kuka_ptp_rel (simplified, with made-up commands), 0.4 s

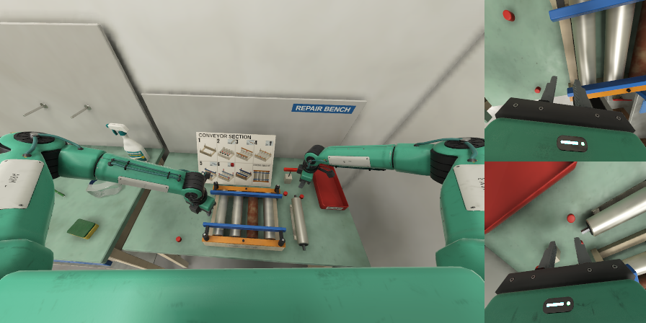R joints 81 44 -119 86 -95 54 -21, 596 -315 963, 0 0 -100, -91 41 0, 37. L joints 82 38 -120 119 65 -63 63, 425 158 1008, 0 -1 -100, -43 -90 0, 34. Torso joints 887. Base. Camera 134 -1 1674, 65 0 -76, -1 -100 0

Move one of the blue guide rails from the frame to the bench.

R: PTP_REL {A1 1.49, A2 -0.78, A3 0.78, A4 -0.61, A5 1.56, A6 1.79, A7 26.86}
L: PTP_REL {A1 1.32, A2 -11.24, A3 1.21, A4 -8.96, A5 6.31, A6 1.07, A7 -25.51}
L: GRIP(30.7)
